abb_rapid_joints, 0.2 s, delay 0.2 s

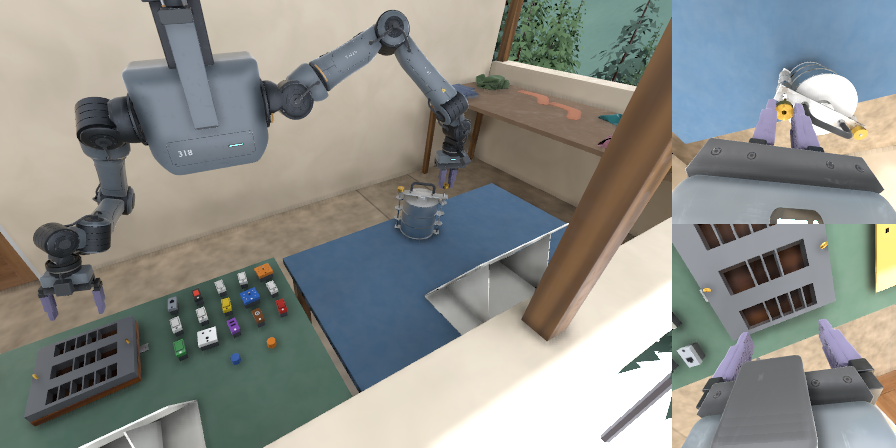R joints -33 16 13 139 51 -103 -51, 249 -427 150, 17 -18 -97, -1 -98 18, 94. L joints 10 120 -70 91 -32 29 -114, 157 749 221, 0 0 -100, -32 -95 0, 23. Torso joints 507. Base. Camera 1008 37 835, -76 26 -60, 34 94 -3
T_ROB_R: MoveAbsJ [-32.8,15.7,12.6,139.0,51.3,-102.6,-50.6], vmax, fine, tool0;
T_ROB_R: g_MoveTo 94.0;
T_ROB_L: MoveAbsJ [10.4,120.0,-69.8,90.8,-31.7,28.6,-114.3], vmax, fine, tool0;
T_ROB_L: g_MoveTo 23.3;
Set_torso [507.5];
Set_base [0.0,0.0,0.0];

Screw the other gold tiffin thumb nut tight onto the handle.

T_ROB_L: MoveAbsJ [9.7,118.0,-69.2,90.0,-31.6,27.4,-114.0], vmax, fine, tool0;
T_ROB_L: g_MoveTo 0.0;
Set_base [0.1,0.1,0.0];
